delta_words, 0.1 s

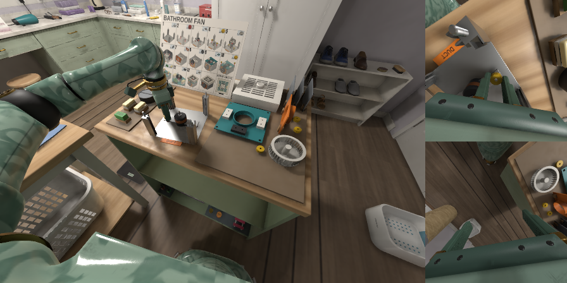R 423 148 132, 0 100 0, -72 0 70, 110. L -180 364 432, 0 100 0, -47 0 88, 25. Base. Head 14 51. Camera 1261, 0 78 63, 100 0 0

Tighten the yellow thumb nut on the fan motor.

R right 0 L down 1 tipaway 0 close 3 B500500500
